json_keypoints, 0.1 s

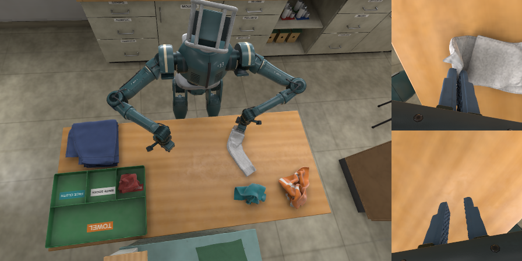R 445 -258 162, 0 0 -100, -71 -71 0, 22. L 319 228 66, -10 5 -99, 87 -49 -11, 4. Base. Camera 828 -223 1323, -37 12 -92, 12 99 8
{"right": {"points": [444.7, -257.6, 281.9, 459.8, -243.1, 161.9, 429.9, -272.8, 161.9]}, "left": {"points": [331.3, 221.6, 185.6, 329.4, 222.4, 65.0, 309.0, 233.8, 67.7]}, "base": [0.0, 0.0, 0.000]}

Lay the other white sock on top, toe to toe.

{"right": {"points": [444.7, -257.6, 281.8, 459.7, -243.0, 161.8, 429.9, -272.8, 161.8]}, "left": {"points": [356.4, 207.2, 187.0, 344.6, 213.7, 67.3, 327.5, 223.3, 71.2]}, "base": [-0.1, -0.1, 0.000]}
